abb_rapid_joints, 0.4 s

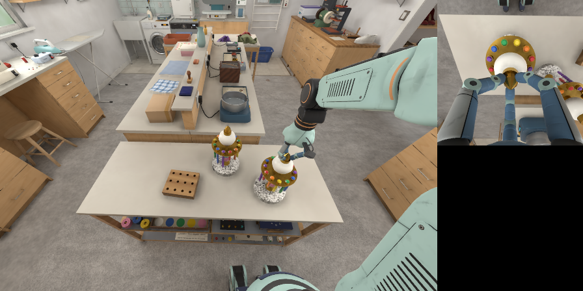R joints 7 6 109 1 57 -66, 406 -52 285, 0 0 -100, 52 85 0, 19, tips 0 -17 146, 17 9 146, -14 8 146. Torso joints 274. Base. Camera 51 209 742, 66 0 -75, 0 -100 0
MoveAbsJ [7.3,5.9,109.5,1.1,56.9,-66.4], vmax, fine, tool0;
g_MoveTo 19.3;
Set_thumb [0.0,-17.3,146.3];
Set_index [17.1,8.8,146.5];
Set_middle [-14.3,8.0,146.3];
Set_torso [274.4];
Set_base [0.0,0.0,0.0];

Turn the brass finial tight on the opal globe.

MoveAbsJ [7.3,6.0,109.6,1.3,56.8,-19.6], vmax, fine, tool0;
g_MoveTo 4.8;
Set_thumb [0.0,0.7,136.7];
Set_index [-9.2,-4.4,130.7];
Set_middle [9.9,-5.8,130.7];
